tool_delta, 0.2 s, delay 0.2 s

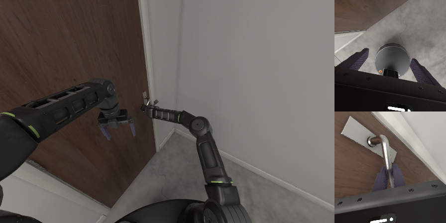R -190 601 762, -36 47 80, 84 54 6, 16. L -228 452 349, 0 100 0, 98 0 19, 110. Camera 1567, 0 65 76, 100 0 0

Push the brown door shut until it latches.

R501485491499477524484 L501500501
